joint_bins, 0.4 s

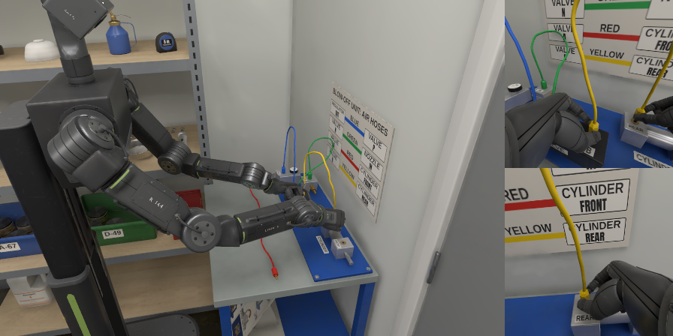R joints 37 9 -26 54 31 -30 48, 700 -103 76, 28 65 -71, 92 -40 0, 2, tips 14 29 104, 13 49 105, 6 38 52, -9 36 47, -18 35 42. L joints 27 2 -39 72 -17 -46 103, 631 -15 76, 42 -57 -71, -80 -60 0, 2, tips 15 -29 104, 13 -49 105, 6 -38 53, -8 -36 47, -19 -36 43. Torso joints 871. Base. Camera 276 -891 767, 18 85 -50, 97 -22 -3

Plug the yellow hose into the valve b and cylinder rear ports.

130 126 127 120 132 134 124 0 128 128 128 128 128 128 128 128 128 128 128 128 128 128 128 128 126 128 122 125 132 130 0 128 128 128 128 128 128 128 128 128 128 128 128 128 128 128 128 128 128 128
